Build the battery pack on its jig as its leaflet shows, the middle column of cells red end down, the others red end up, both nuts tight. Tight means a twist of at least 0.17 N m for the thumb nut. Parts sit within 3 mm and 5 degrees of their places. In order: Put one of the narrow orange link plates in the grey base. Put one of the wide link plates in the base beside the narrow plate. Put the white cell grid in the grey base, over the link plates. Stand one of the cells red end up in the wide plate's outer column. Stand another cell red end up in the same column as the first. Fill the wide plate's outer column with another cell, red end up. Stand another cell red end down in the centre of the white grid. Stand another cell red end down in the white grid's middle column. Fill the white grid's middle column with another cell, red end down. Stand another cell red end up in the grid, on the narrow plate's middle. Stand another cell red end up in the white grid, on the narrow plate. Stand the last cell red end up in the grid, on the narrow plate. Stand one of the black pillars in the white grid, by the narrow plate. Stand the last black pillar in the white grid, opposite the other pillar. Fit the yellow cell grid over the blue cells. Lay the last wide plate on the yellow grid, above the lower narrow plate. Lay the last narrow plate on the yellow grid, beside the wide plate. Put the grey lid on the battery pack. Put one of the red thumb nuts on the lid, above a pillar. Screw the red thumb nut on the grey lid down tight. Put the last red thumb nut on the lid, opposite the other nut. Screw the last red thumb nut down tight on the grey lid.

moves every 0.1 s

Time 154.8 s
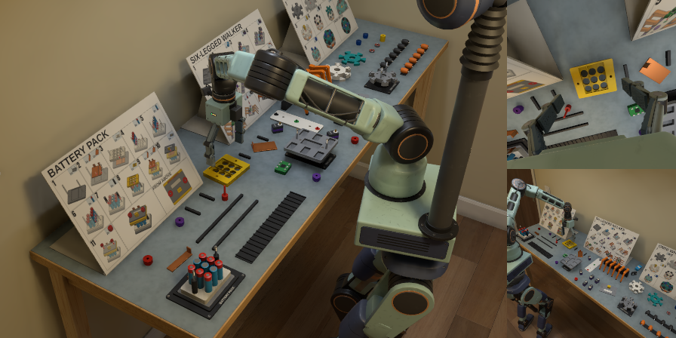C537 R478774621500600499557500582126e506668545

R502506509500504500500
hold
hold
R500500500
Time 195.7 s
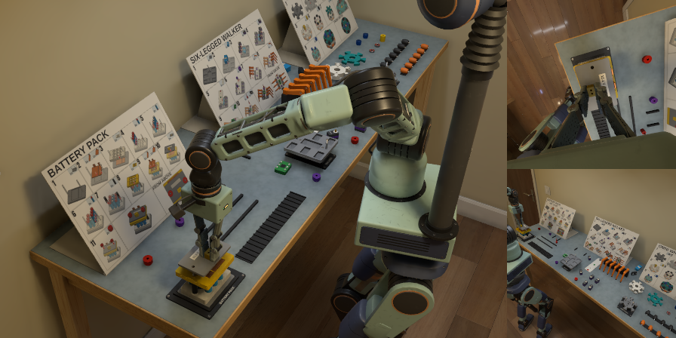C537 R473760507500600500415500552016e551651495

hold
hold
R500501500501500500500
R500503500
R500506500
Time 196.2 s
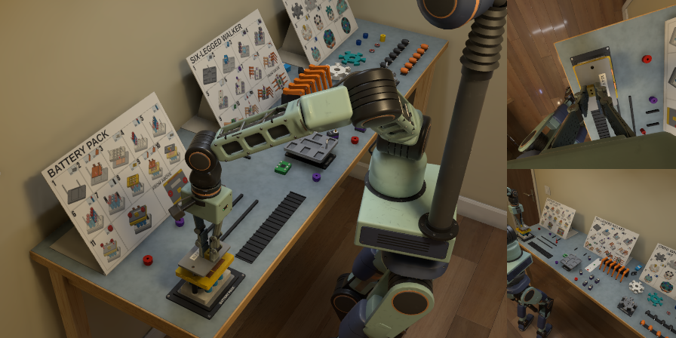C537 R473761507500600501415500552016e550652495

R500508501
R500509500
R500509500
R500508500e499505496
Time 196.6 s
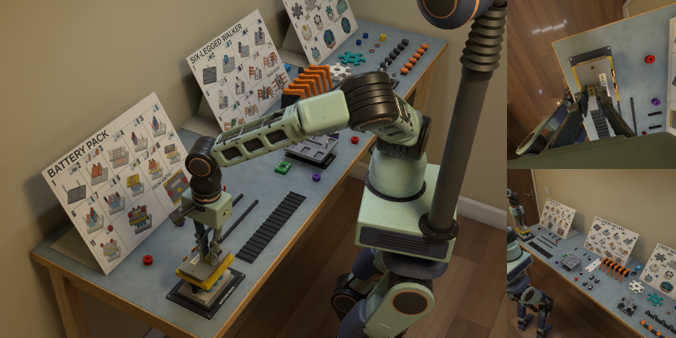C537 R473765507500600501415500552016e549653494

R500506500
R500503500
hold
hold
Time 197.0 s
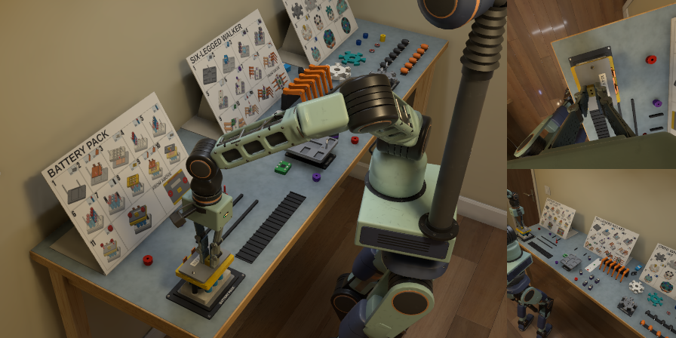C537 R473766507499600500415499552016e549654494

R500501499501500499500
R500500499
R500501499501500499500
R500502499
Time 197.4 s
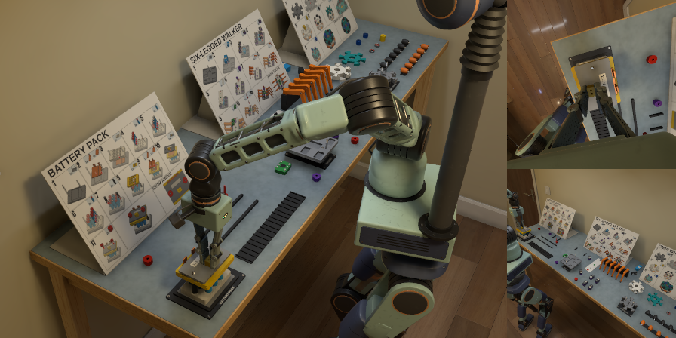C537 R473766507501600501415500552016e549655493

R500501500
hold
hold
R500500500500500500511
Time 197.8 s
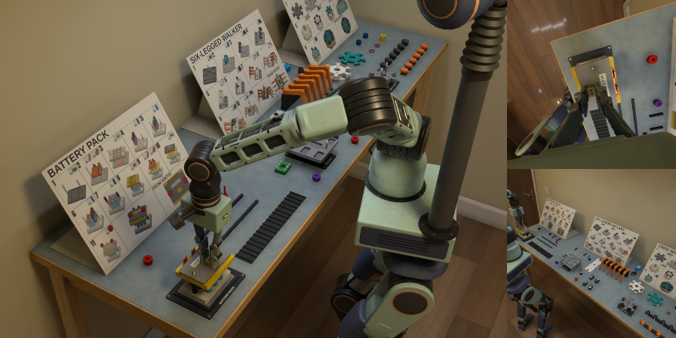C537 R473767507501600501415500552016e548655493

hold
hold
hold
R500496500
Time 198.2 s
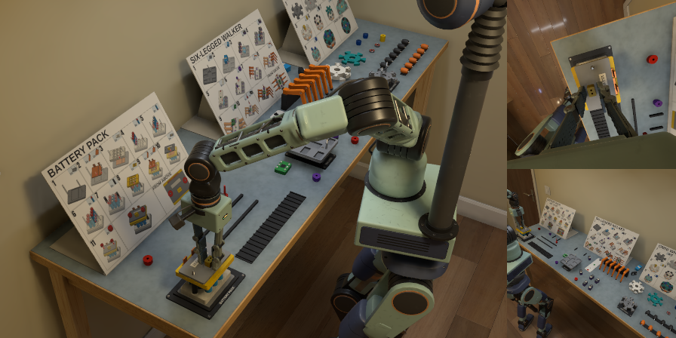C537 R473766507501600502415500552027e548655493

R500489500
R501478502
R503468507e511486507
R506468517500501500509
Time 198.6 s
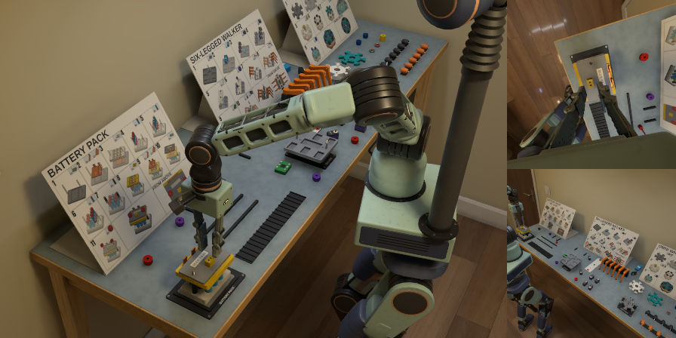C537 R473756509500600501415499552027e552650496

R510479529500503500500
R514490541500504499500
R517498549500505499500e502487516
R519502552500505500500e501489515
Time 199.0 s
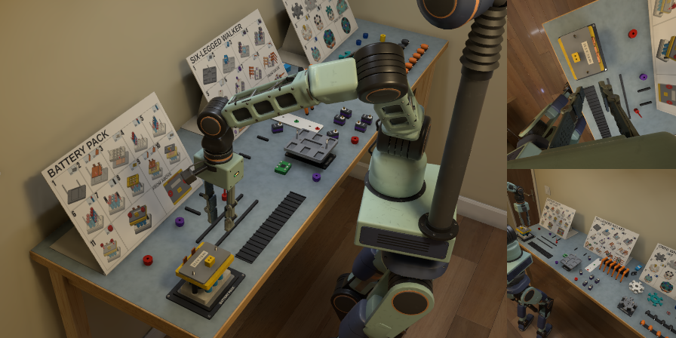C537 R480752528501600501418500557036e554643503

R520503551500505500500e500488517
R522503551501505500500e499488519
R523503552501505500500e498489519
R524503550501505499500e497490519
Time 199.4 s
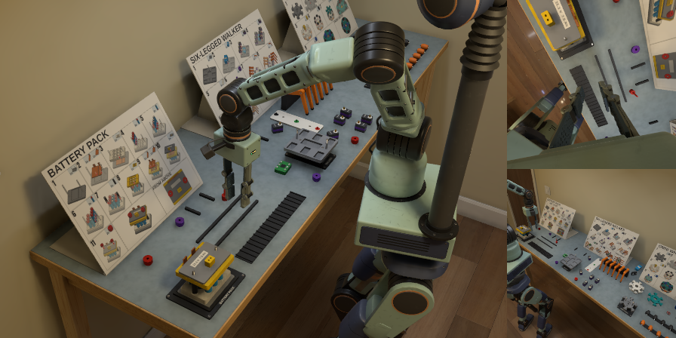C537 R489753550500600501423500563036e554637511

R525503550501505499500e496491520
R526503549500505500500e496492520
R526503548500505500500e496493520
R527503548501505500500e495493522
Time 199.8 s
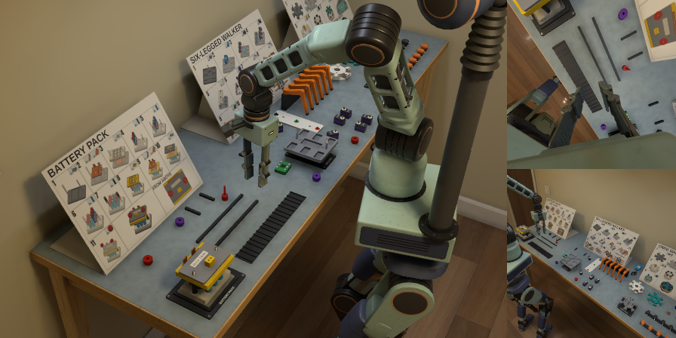C537 R501755571500600500428500569036e552633521

R528502548501504500500e495494522
R530502548501505499500
R531503546501505499500
R531503546501505500500e493496526
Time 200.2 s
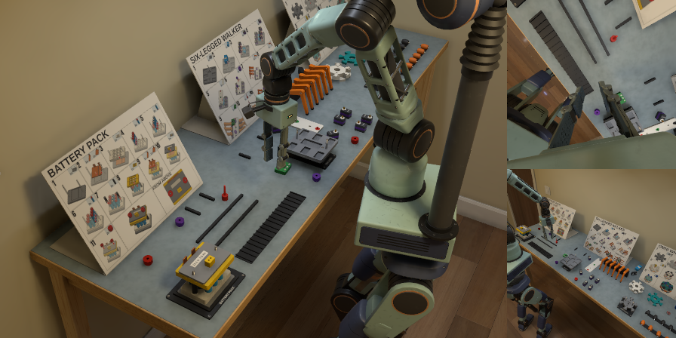C537 R514756592500600500433500574036e550630533

R533503546501505500500e491498526
R533503545501505499500e490499527
R533503544501505499500e491501528
R534502543501505500500e491502529
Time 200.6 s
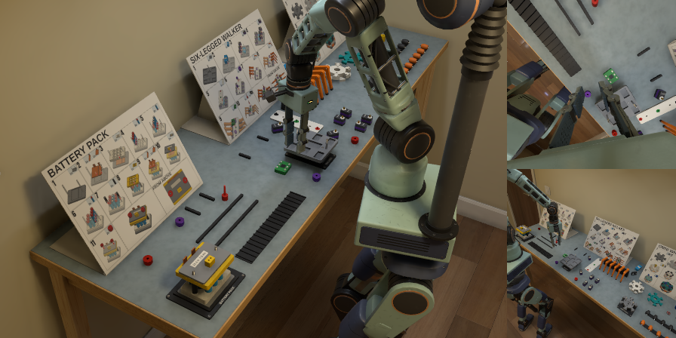C537 R529757612500600500439500579036e547630546

R536502542501505500500e490503530
R536503542501505499500e490505532
R537503541501505499500e491506534
R538502540501505500500e493507535
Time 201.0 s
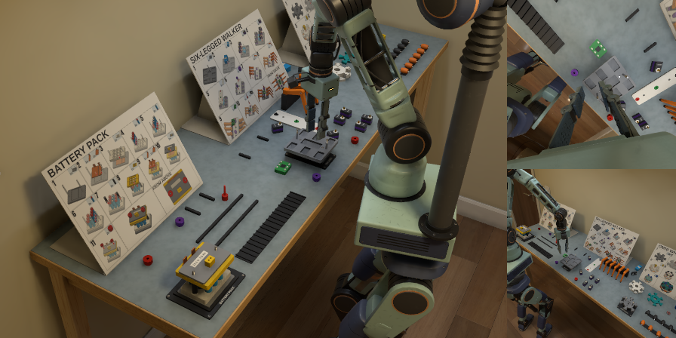C537 R545758630500600500445500583036e543631560

R539502540501505500500e494509537
R540504539500505500500e496511539
R540507537500504499500e498512541
R538512535501504499500e499515542
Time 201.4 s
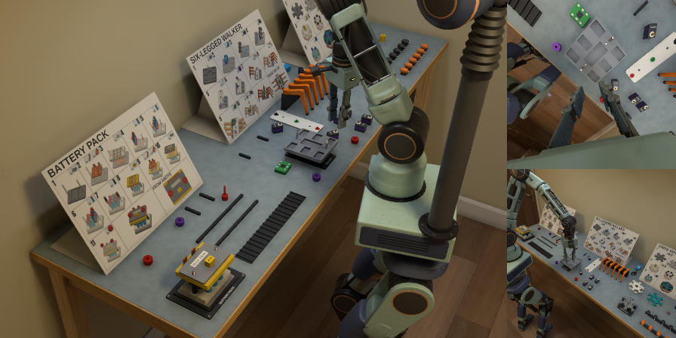C537 R562761646500600499450501587036e541636578

R537520533501504500500e499518545
R533527529501504500500
R528532524501504500500
R521530518
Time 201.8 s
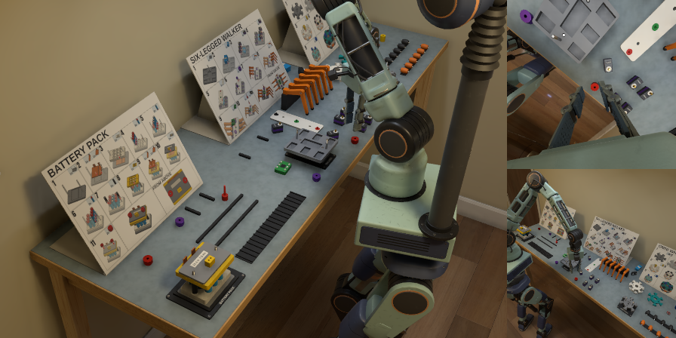C537 R575773658499600498456501590036e542645598

R513521511
R505511505502501499500
R501505501
hold
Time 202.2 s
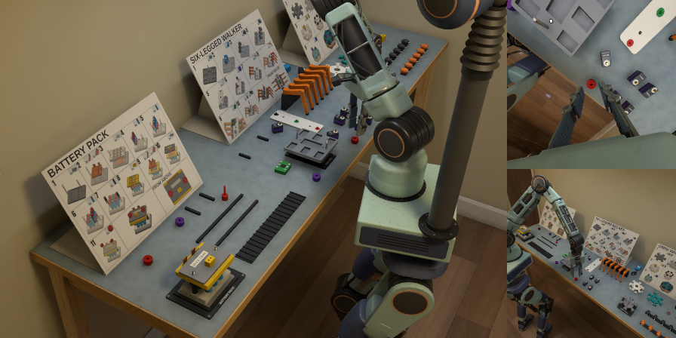C537 R578777660500600500457500590036e543649604

R500500500500500500500
hold
hold
R500505499
R500512499e497508506
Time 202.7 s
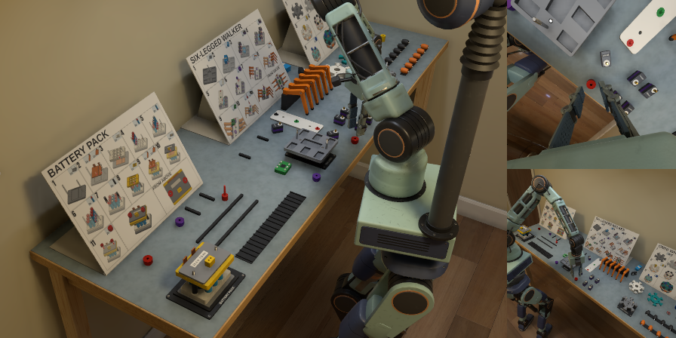C537 R578778660500600500456500590036e543649605

R500520500500501500500
R500523500
R500517500
R500510500
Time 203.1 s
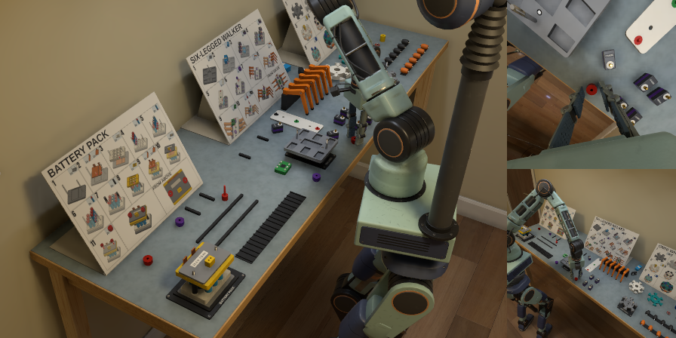C537 R578787660500600499457501590036e542654609

hold
R500501500
hold
R500500500500500500477
R500500500
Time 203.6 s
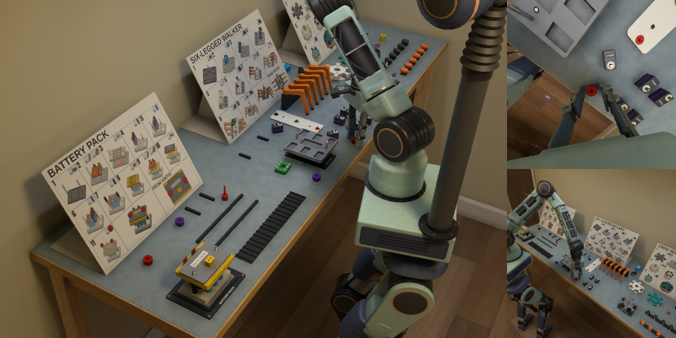C537 R578788660500600500457500590036e542655610

hold
hold
hold
hold
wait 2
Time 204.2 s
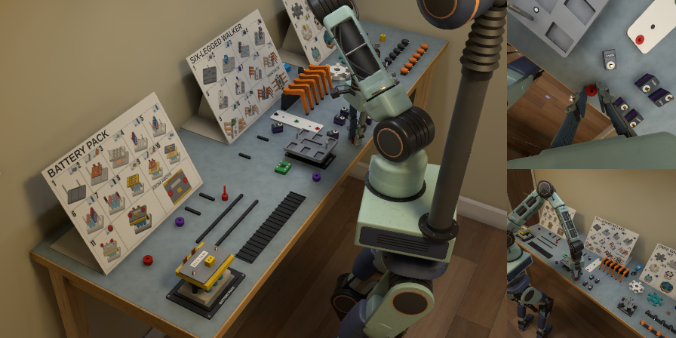C537 R578788660500600500457500590023e542655610

R500491500
R499480499
R494467495500497500500e498482477
R489459490500495500500e497477468
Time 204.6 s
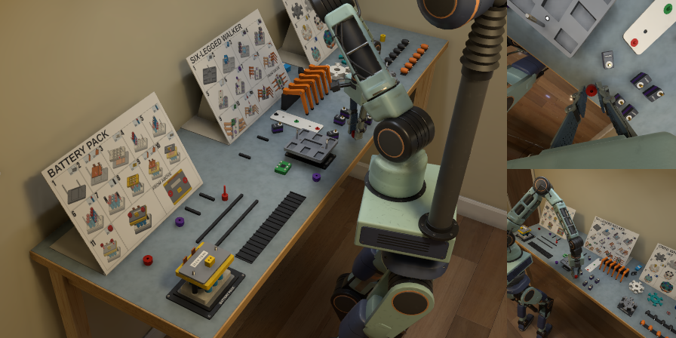C537 R577779659500600500456500590023e542650604

R480458484499491500500e498473461
R473462477499488500500e500473456
R467469472499485500500e502475453
R463478467499483500500e505478454
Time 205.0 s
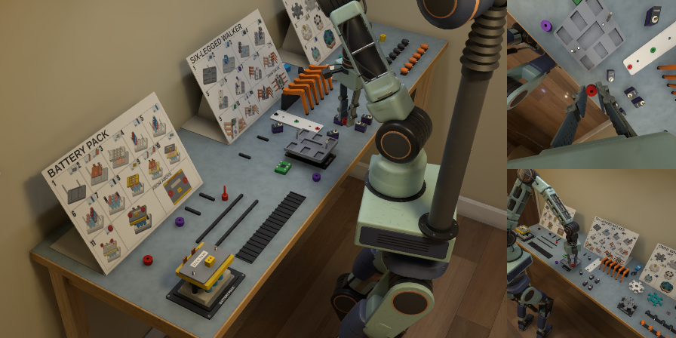C537 R566763650500600501441499581023e543638585

R461487465499481500500e507481458
R460493463499480500500e509484462
R459496461499480500500e511487465
R460498460499481500500e513489469
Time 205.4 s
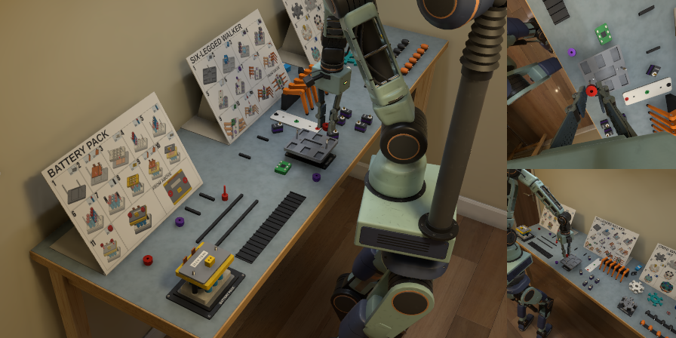C537 R549759634500600500420500561023e547631568

R461498460499481500500e514490473
R463498460499481501500e515491477
R463498459499480501500e516492479
R464498458499481501500e515494482
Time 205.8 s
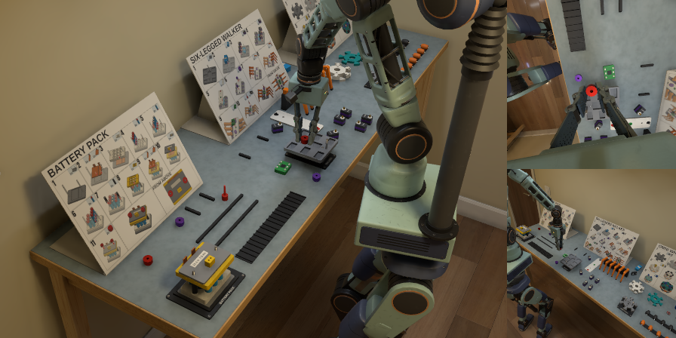C537 R532758616500600500406500535023e553627556

R465498457499481500500
R466498457500480500500
R466498456500480501500
R467499456499481501500
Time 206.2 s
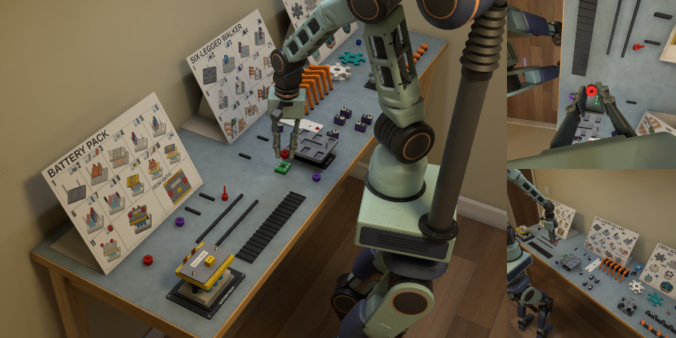C537 R517757597501600501400501506023e558625550

R468498455499481501500e500500487
R469498454499481500500e498501486
R470498453499481500500e498502487
R471498453499480501500e497503487
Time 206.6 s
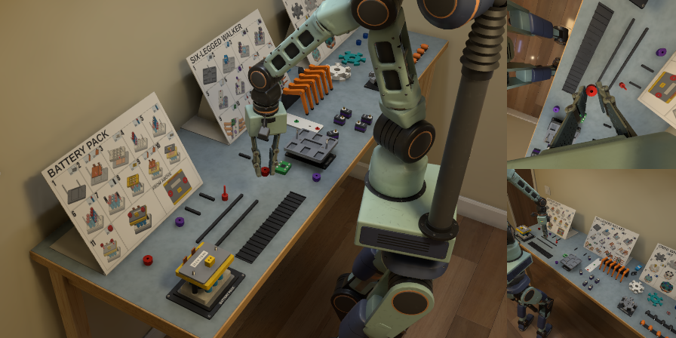C537 R504756577501600501403501477023e558626544

R472498452499480501500e496504486
R473498451499481500500e494505485
R473498451499481500500e493506485
R475498452499481500500e492506484
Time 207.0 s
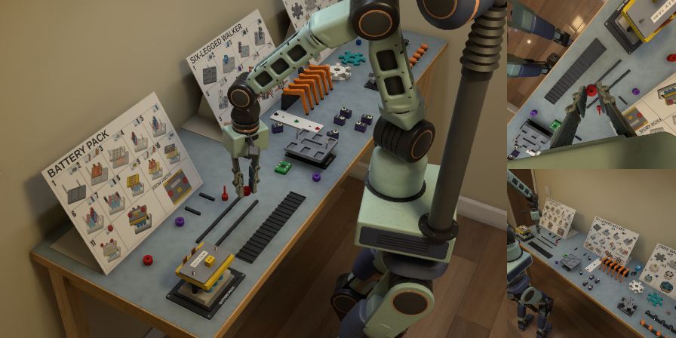C537 R492756556501600501414501449023e555628537

R476498451499480501500e492506484
R477498450499480501500e492507483
R477498449500481501500
R479500451500482500500
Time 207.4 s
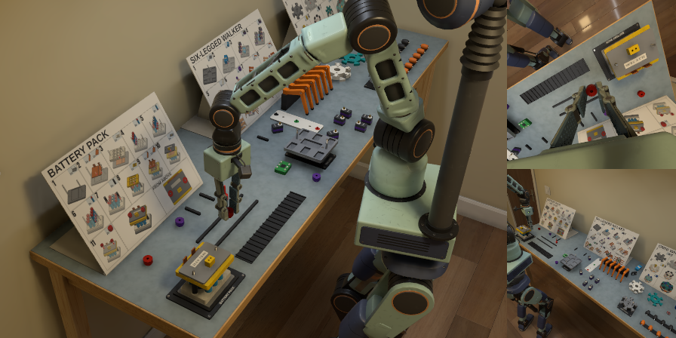C537 R482755534500600501432501426023e551631529

R483506458499484500500
R487512468499488501500
R492514481499492501500
R497512492
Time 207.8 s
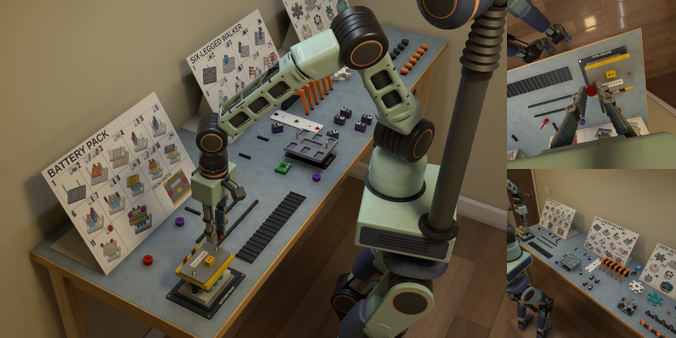C537 R476759519500600501448501415023e546636523

R499507498
hold
hold
R500501500
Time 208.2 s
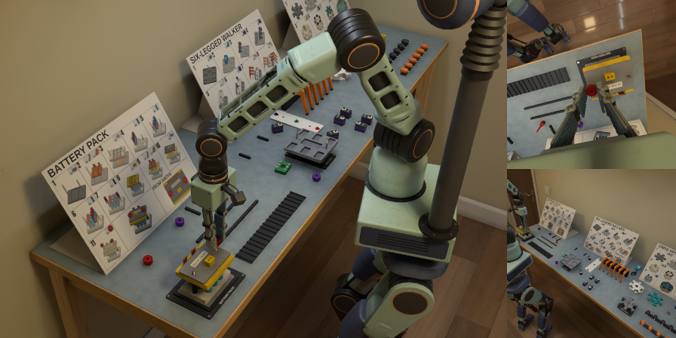C537 R476761519500600500448500414023e545636522

R500503500
R500505500
R500506500
R500506500e497504495
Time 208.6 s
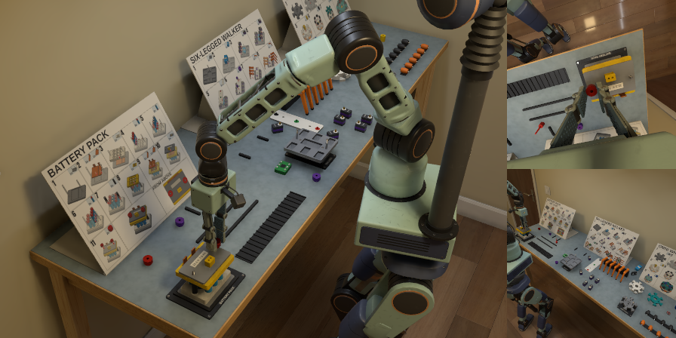C537 R476763519500600500448500414023e544637522

R500506501
R500505500
R500503500
hold
hold
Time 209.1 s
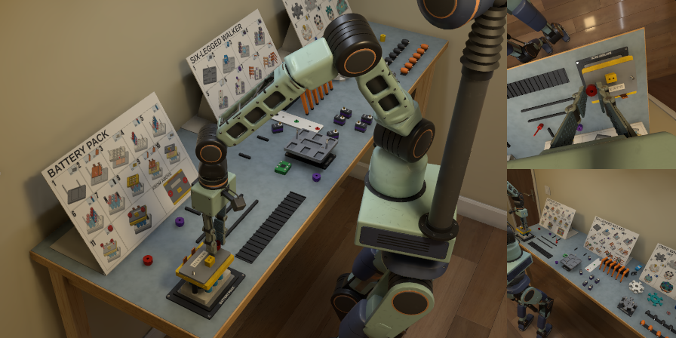C537 R476765519500600500448500415023e543638521

R500501500500504500500
R500501500500511500500
R500501500500527500500
R500501500500544500500e503506485
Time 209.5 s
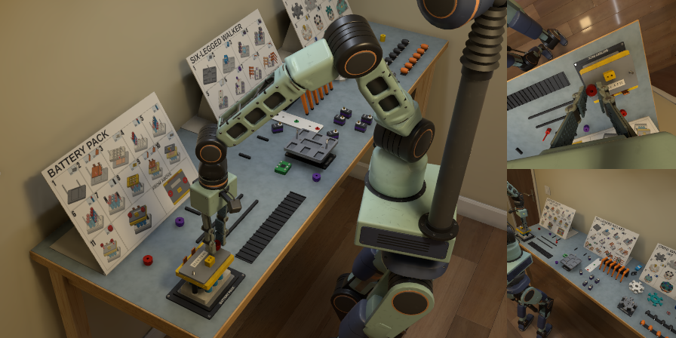C537 R476765519500600500432500427023e544638519

R500501500500552500500
R500501500500554500500e504508481
R500501500500555500500
R500501499500554500500e504510480
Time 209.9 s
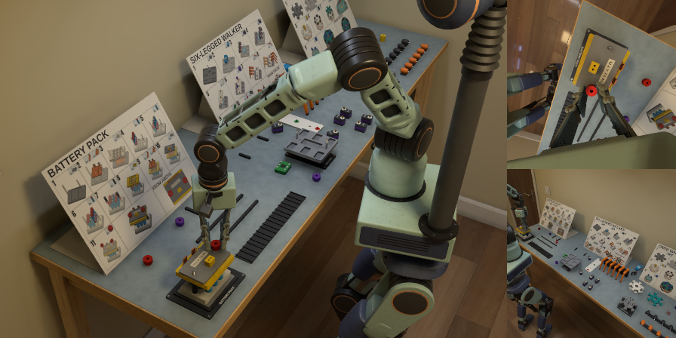C537 R476765519500600500400500498023e545642512

R500501500500553500500
R500501499500554500500e505511480
R500501499500554500500
R500500499500554500500e504514479
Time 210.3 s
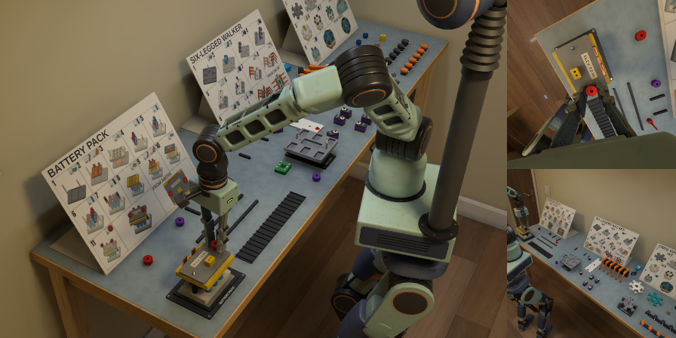C537 R476765519500600500430500571023e547646504

R500500499500554500500
R500500499500553500500e504515480
R500500499499554500500
R500500499500553500500e504517481
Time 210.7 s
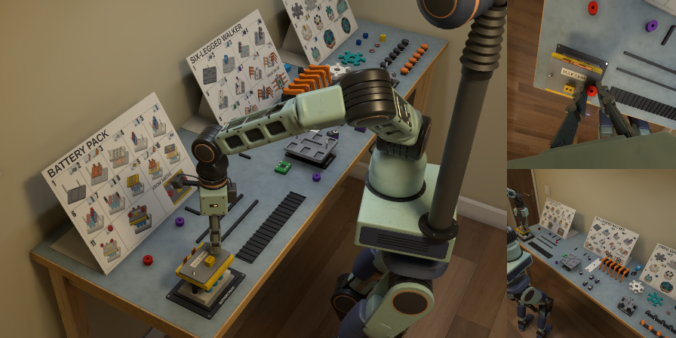C537 R476765519500600500504500600023e549653495

R500500499500553500500
R500500499500554500500e503517483
R500500499500553500500
R500500499500554500500e503518485
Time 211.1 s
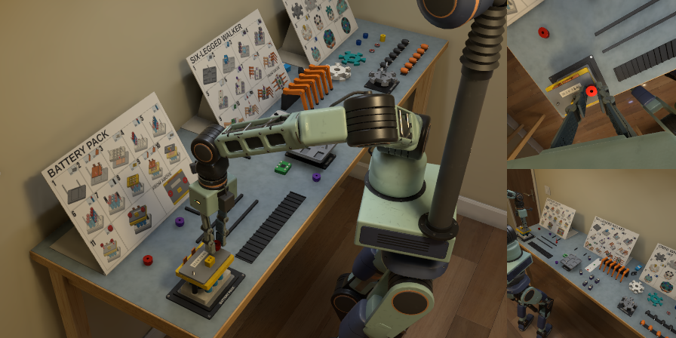C537 R476765519500600500575500566023e550660488

R501500499500554500500
R500500499500554500500e502519486
R500500499500554500500
R500500499500554500500e502518488
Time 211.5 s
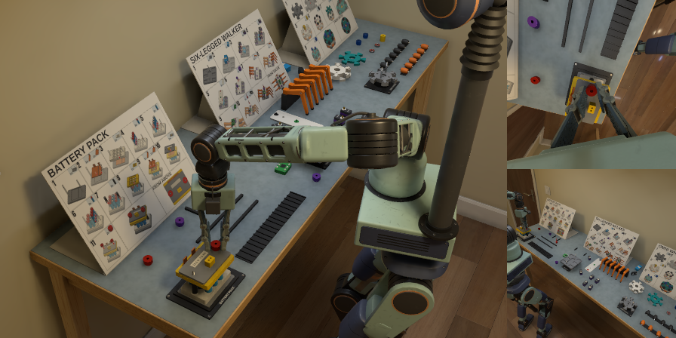C537 R476765519500600500600500491023e550668482

R500500499500554500500
R500500499500554500500e501517491
R500500499500554500500
R500500499500553500500e501516492
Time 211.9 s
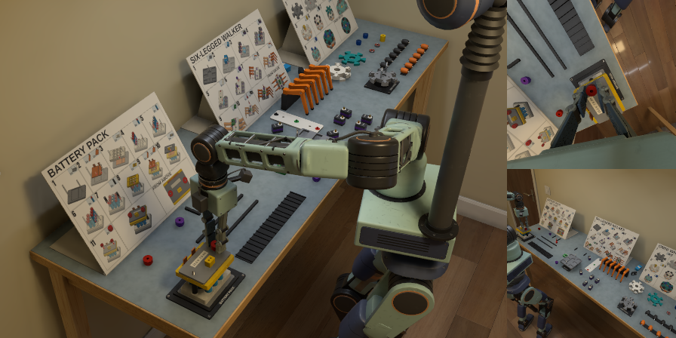C537 R476765519500600500562500422023e551675478

R500500499500553500500
R500500499500554500500e500515493
R500500499500554500500
R500500499500551500500e500514495
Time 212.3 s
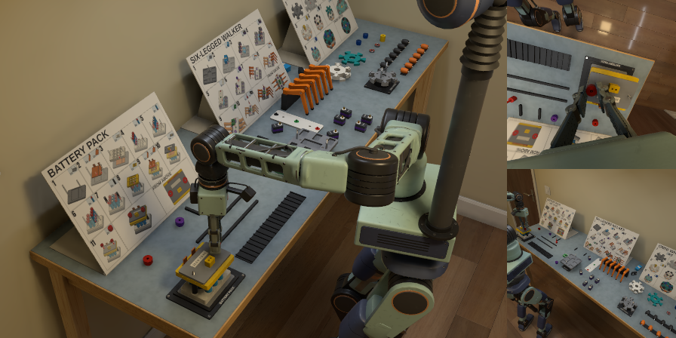C537 R476765519500600500486500401023e550682475

R500500499500531500500
hold
R500500499500501500500
hold
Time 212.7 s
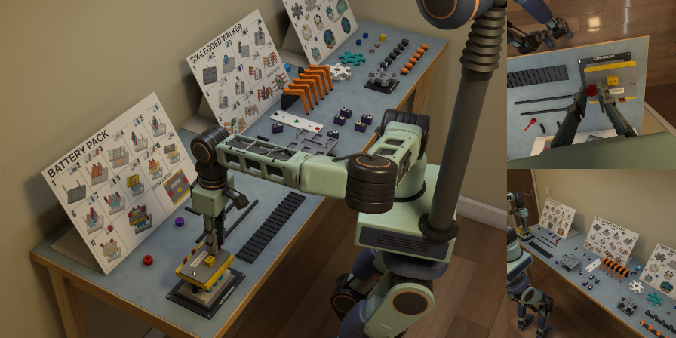C537 R476765519500600500459501409023e550684475

R500500499500499500510
R500500499500496500506
R500500499500489500500
R500500500500471500500e501493502
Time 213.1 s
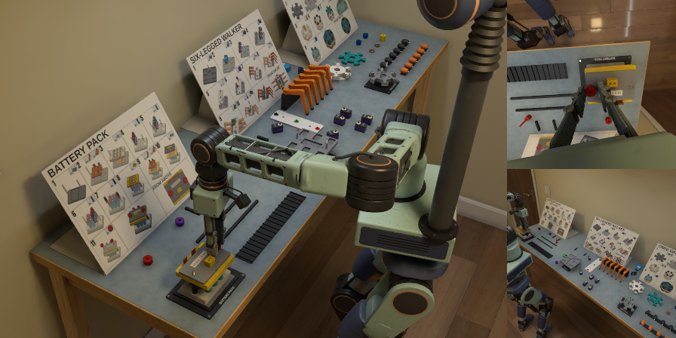C537 R476765519500600500471500404029e551683475

R500500501500454500500
R500500501500446500500e500486505
R500500500500445500500
R500500500500445500500e501485506
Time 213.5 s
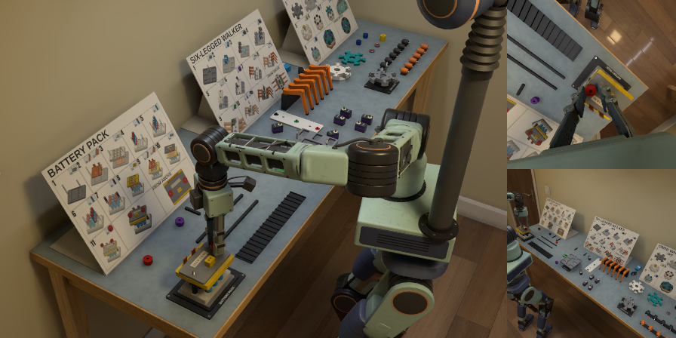C537 R476765519500600500549500413029e551678477

R500500500500446500500
R500500501500445500500e500484508
R500500501500445500500
R500500501500445500500e500483510
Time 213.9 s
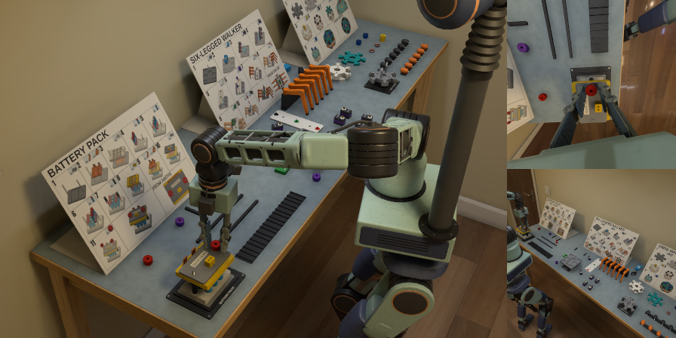C537 R476765519500600500597500477029e551670481

R500499500500445500500
R500500499500445500500e499483511
R500500500500444500500
R500500501500444500500e498482513
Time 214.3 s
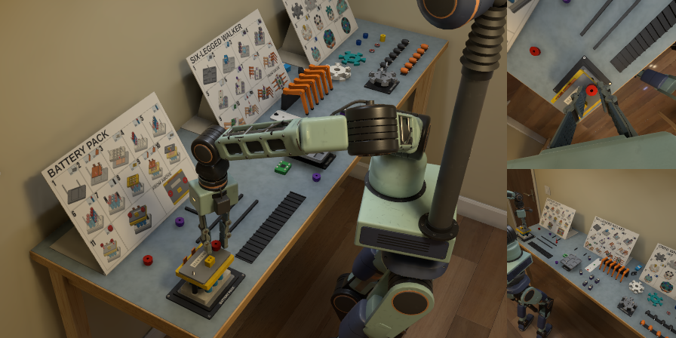C537 R476765519500600500582500557029e550662486

R500500501500445500500
R500500500500446500500e498483515
R500499500500445500500
R500499500500444500500e498484517
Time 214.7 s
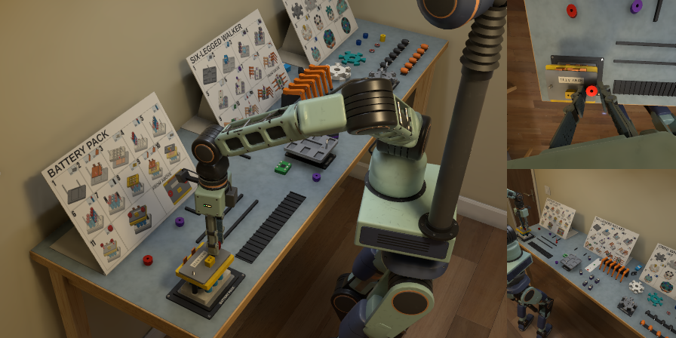C537 R476765519500600500513500599029e549655493

R500500500500445500500
R500500500500445500500e497485518
R500500500500446500500
R500500500500445500500e496487518
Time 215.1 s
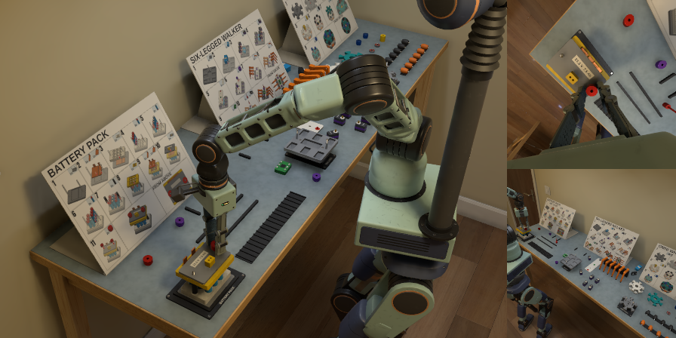C537 R476765519500600500436500577029e548648501

R500500500500444500500
R500500500500445500500
R500500500500445500500e496489519
R500499501500444500500
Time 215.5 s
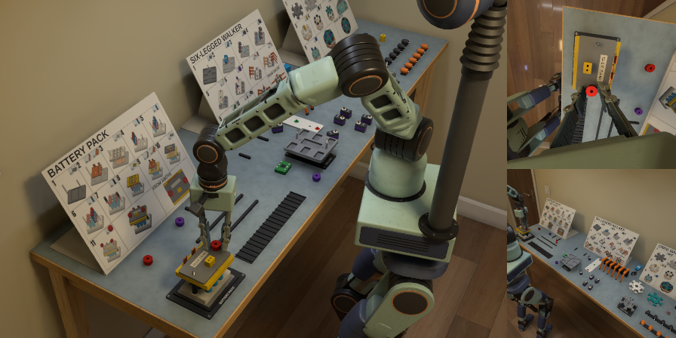C537 R476765519500600500400500504029e546643509

R500500500500444500500e497491517
R500500500500445500500
R500500500500446500500
R499499500500445501500e497493517
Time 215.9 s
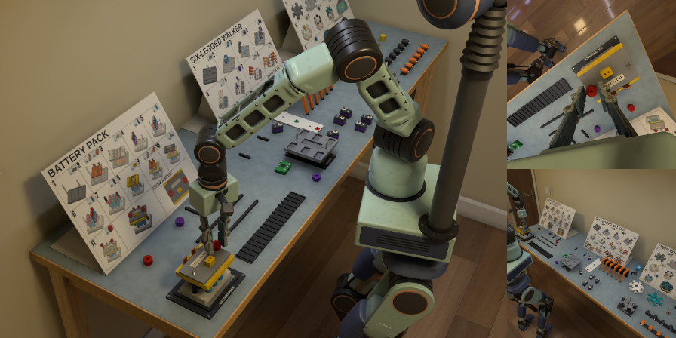C537 R476765519500600500430500429029e543639518

R500500500500449500500
R501500500500468500500
R500500501500489500500
hold
